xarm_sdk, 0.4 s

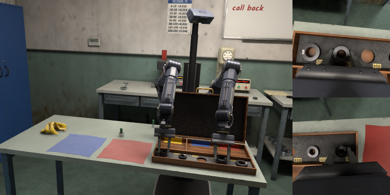R 656 -112 45, 31 3 -95, 5 -100 -1, 37. L 654 190 40, 47 0 -88, 0 -100 0, 53. Base. Camera 1857 10 636, -95 -18 -24, -19 98 3
right.set_servo_cartesian([656.4, -112.0, 44.5, -179.4, -18.0, 3.0])
right.set_gripper_position(288)
left.set_servo_cartesian([654.4, 190.5, 39.8, 179.8, -27.9, 0.2])
left.set_gripper_position(410)
base.move(0.0, 0.0, 0.0)

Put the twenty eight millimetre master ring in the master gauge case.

right.set_servo_cartesian([655.6, -109.5, 42.6, -179.4, -18.0, 2.9])
right.set_gripper_position(211)
left.set_servo_cartesian([654.6, 190.3, 34.1, 179.8, -28.0, 0.2])
left.set_gripper_position(332)
base.move(-0.1, 0.0, 0.0)
